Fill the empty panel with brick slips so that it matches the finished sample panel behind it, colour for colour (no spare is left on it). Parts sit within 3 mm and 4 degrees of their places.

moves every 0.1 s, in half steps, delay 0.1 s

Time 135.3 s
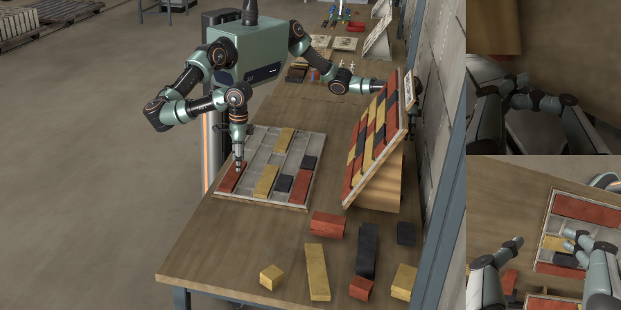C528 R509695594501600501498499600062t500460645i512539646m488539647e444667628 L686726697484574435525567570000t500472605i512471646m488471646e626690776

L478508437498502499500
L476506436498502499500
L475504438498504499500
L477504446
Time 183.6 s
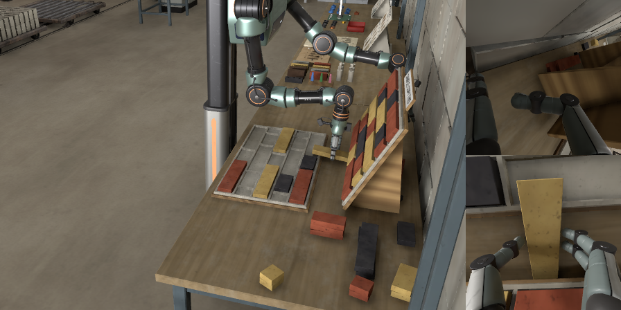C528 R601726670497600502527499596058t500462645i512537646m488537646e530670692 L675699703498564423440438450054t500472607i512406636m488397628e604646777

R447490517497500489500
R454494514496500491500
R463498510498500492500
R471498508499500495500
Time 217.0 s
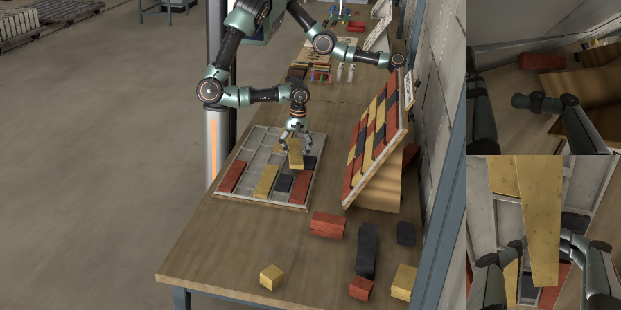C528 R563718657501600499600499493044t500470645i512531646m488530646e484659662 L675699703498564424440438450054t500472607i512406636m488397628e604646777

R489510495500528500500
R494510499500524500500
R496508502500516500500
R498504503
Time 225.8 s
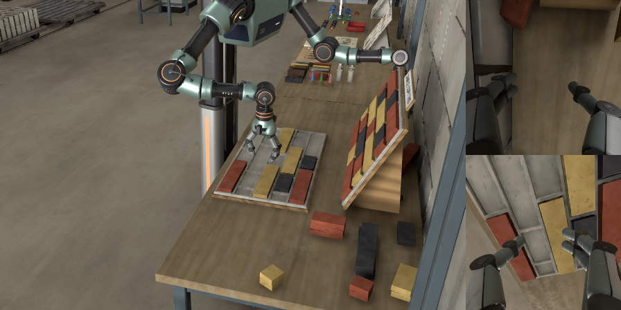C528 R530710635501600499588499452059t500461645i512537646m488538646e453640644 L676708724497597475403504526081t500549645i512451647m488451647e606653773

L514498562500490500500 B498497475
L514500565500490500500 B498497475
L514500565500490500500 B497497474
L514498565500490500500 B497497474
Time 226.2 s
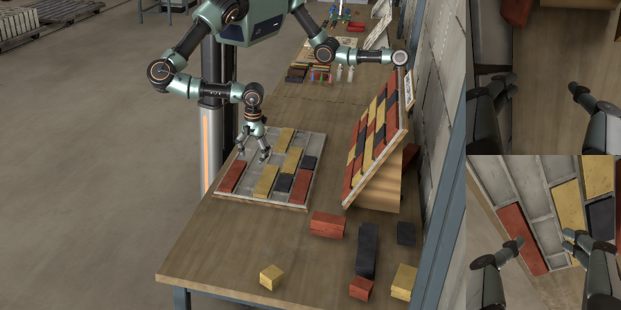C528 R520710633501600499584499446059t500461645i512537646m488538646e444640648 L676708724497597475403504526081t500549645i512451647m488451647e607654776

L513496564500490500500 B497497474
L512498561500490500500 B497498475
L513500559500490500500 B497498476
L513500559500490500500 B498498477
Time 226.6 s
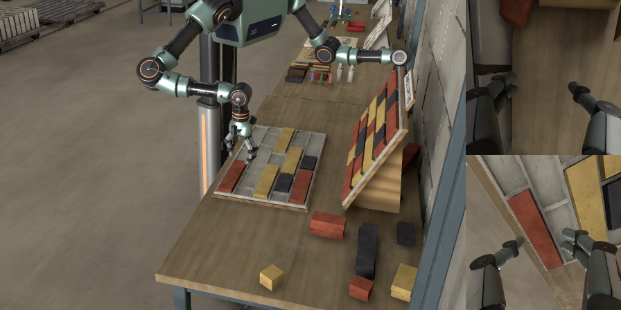C528 R510710633501600499580499440059t500461645i512537646m488538646e435640653 L676708724497597475404504526081t500549645i512451647m488451647e609655778

L513498559500490500500 B498497477
L513498555500490500500 B498497478
L511498551500492500500 B498497479
L510498553500492500500 B498498479
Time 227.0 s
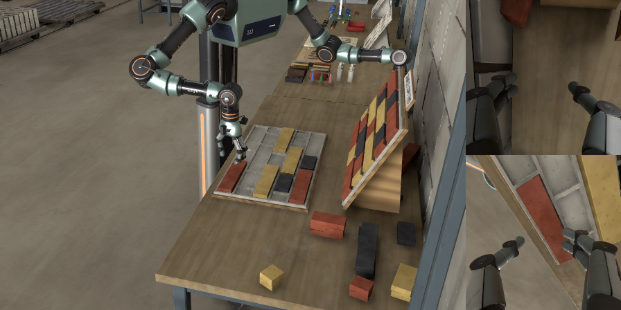C528 R501710633501600499576499435059t500461645i512537646m488538646e428640658 L677708725498597476403504525081t500549645i512451647m488451647e610655781

L510498548500492500500 B498498480
L510498546500492500500 B498498481
L509498543500492500500 B498498483
L508498540500494500500 B498498484
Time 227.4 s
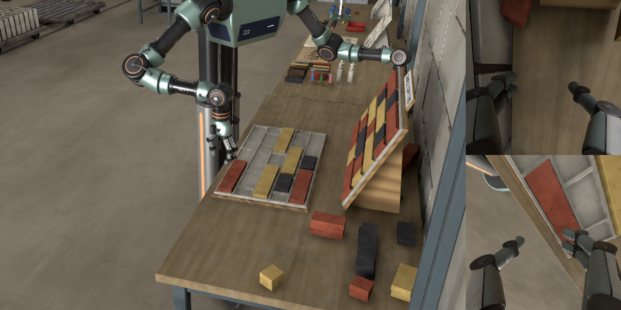C528 R493710634501600499572499430059t500461645i512537646m488538646e421640663 L676708725498597476403504525081t500549645i512451647m488451647e612653784

L508498537498494499500 B498498485
L505498534 B498499487
L507498530500496500500 B499499488
L507500527500496500500 B499499490
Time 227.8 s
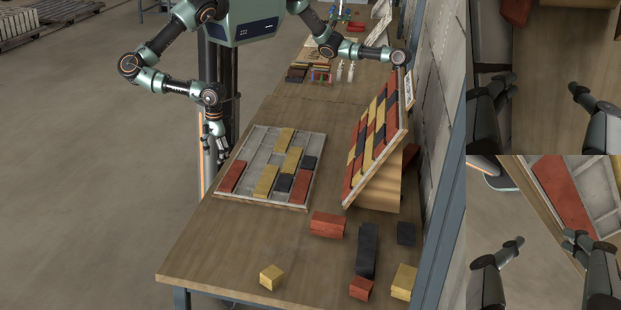C528 R488710634501600499569499427059t500461645i512537646m488538646e417640667 L676708725498597475404504526081t500549645i512451647m488451647e613651787

L505500522500496500500 B499499491
L503498518500496500500 B499499493
L501496514 B500499494
L500498512 B500500496
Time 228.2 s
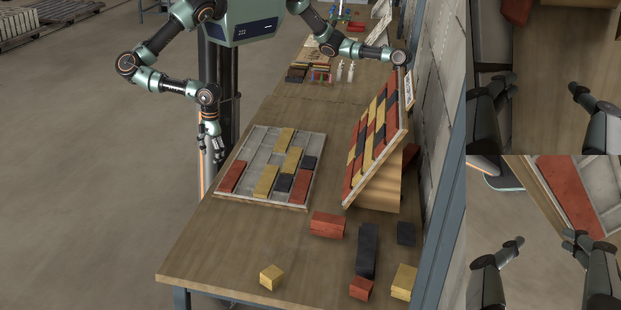C528 R485710635500600499567499426059t500461645i512537646m488538646e414640669 L676708725498597475403504525081t500549645i512451647m488451647e614650788

hold
hold
hold
hold
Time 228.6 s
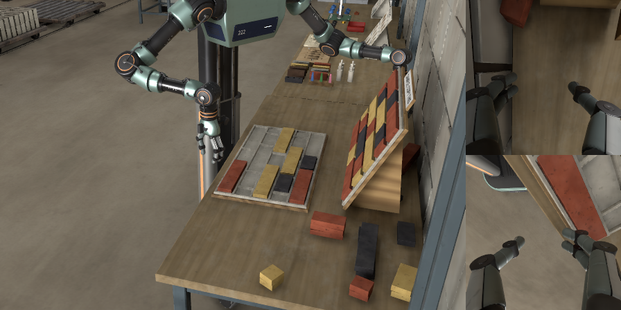C528 R484710635500600499567499425059t500461645i512537646m488538646e414640670 L677708725498597475403504526081t500549645i512451647m488451647e615650788

hold
L497504493
L498510485501500498500
L498516473
L499522464503500499500
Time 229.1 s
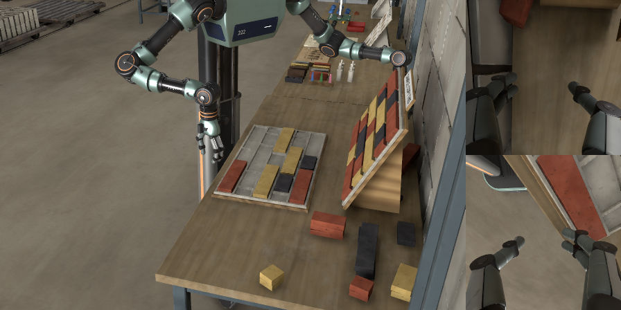C528 R484710635500600499567499425059t500461645i512537646m488538646e414640670 L677709724498597475403505526081t500549645i512451647m488451647e614650786

L498528454504500498500
L497532447
L497536444502500497500
L498538445
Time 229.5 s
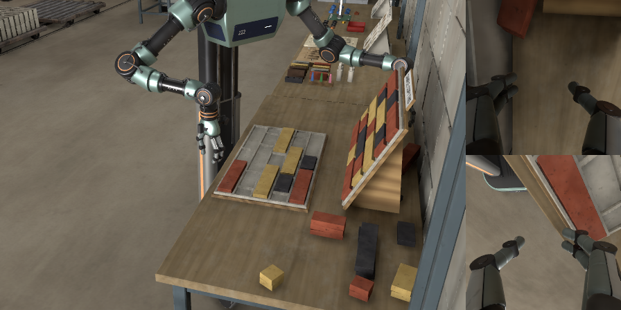C528 R484710635500600499567499425059t500461645i512537646m488538646e414640670 L677715714499597477404505526081t500549645i512451647m488451647e613653775

L499530452502500497500
L501524461
L501516472504500498500
L499512478
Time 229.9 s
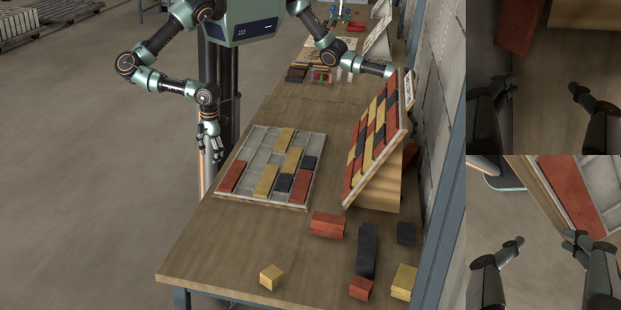C528 R484710635500600499567499425059t500461645i512537646m488538646e414640670 L677722704500598479404506526081t500549645i512451647m488451647e612653762

L497506489
hold
hold
hold
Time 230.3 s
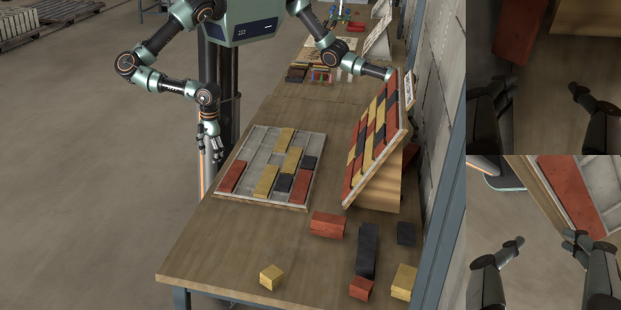C528 R484710635500600499567499425059t500461645i512537646m488538646e414640670 L677724701501598480404506526081t500549645i512451647m488451647e612653758

L498500499
L499504495499502502500
L500506493501502503500
L500506493501500503500
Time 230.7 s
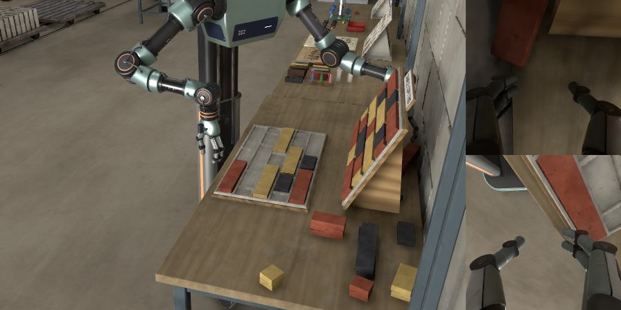C528 R484710635500600499567499425059t500461645i512537646m488538646e414640670 L677725700500598480404506527081t500549645i512451647m488451647e612652757

L498506492501500503500
L498506492501502503500
L501504491500502504500
L501504494500500504500
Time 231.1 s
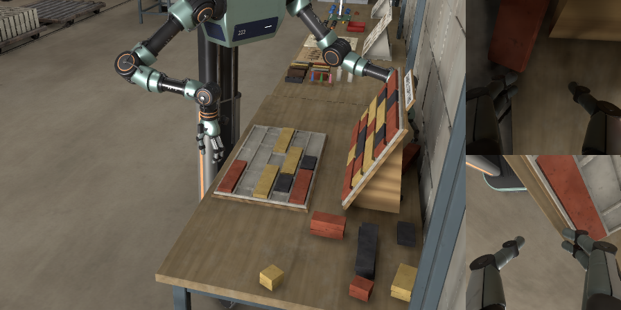C528 R484710635500600499567499425059t500461645i512537646m488538646e414640670 L677727698498598481404503527081t500549645i512451647m488451647e614650753

L500502493500500504500
L496500495
L494496499500502504500
L489496498
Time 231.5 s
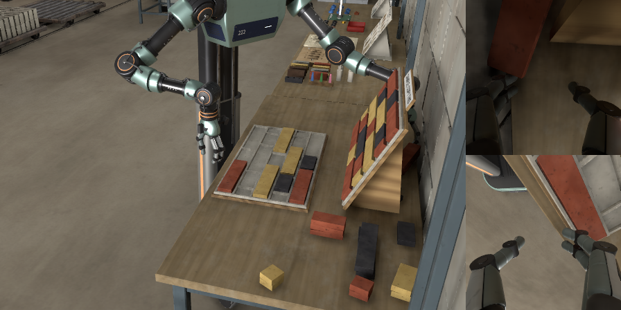C528 R484710635500600499567499425059t500461645i512537646m488538646e414640670 L677728697495598481404500528081t500549645i512451647m488451647e615647750

L487496499498500503500
L483498497498500503500i500503500
L484498500499502506500
L484498500i500505500
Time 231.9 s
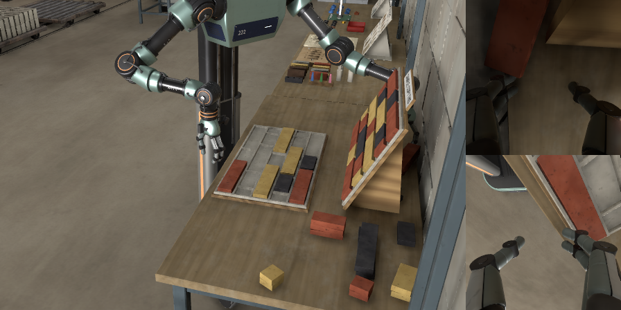C528 R484710635500600499567499425059t500461645i512537646m488538646e414640670 L675727696492598480404498528082t500549645i512449646m488451647e615648750

L486498501500502504500
L486498501497502505500i500506500
L486496501497502505500
L486496501499502506500i500507500
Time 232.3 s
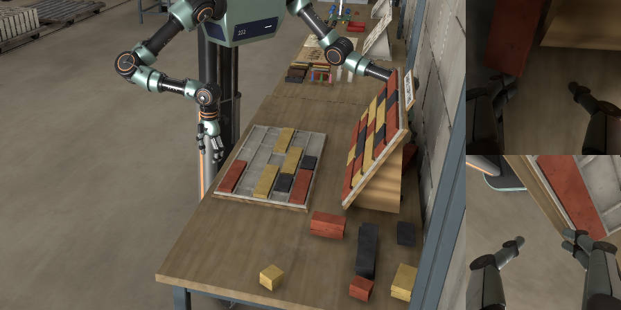C528 R484710635500600499567499425059t500461645i512537646m488538646e414640670 L672727696489597479404495528082t500549645i512449646m488451647e615648751

hold
L493498500
Li500506501
hold
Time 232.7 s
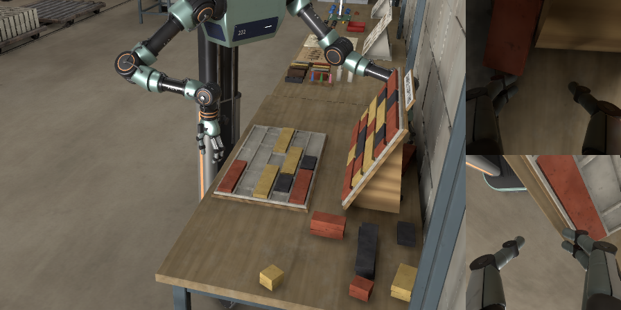C528 R484710635500600499567499425059t500461645i512537646m488538646e414640670 L671727696486597478405493529081t500549645i512451646m488451647e615648751

hold
L494498499498504503500
L490496496499504506500
L490494496499504506500
L490496496499502506500
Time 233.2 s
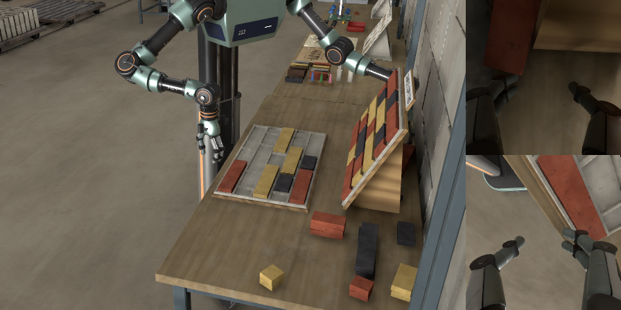C528 R484710635500600499567499425059t500461645i512537646m488538646e414640670 L670727696484596478405491530080t500549645i512453647m488451647e615648751

hold
Li500503500
L497498501500502500500i500503500
Li500502500
hold
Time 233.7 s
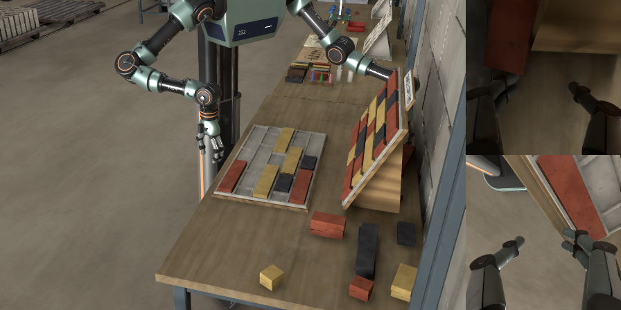C528 R484710635500600499567499425059t500461645i512537646m488538646e414640670 L669727695482596478406489531080t500549645i512453647m488451647e616647750

hold
L501492505497500498500i500501500
L505486508493500493500
L507478507490500489500i500499500
L508474502487500487500i500498500
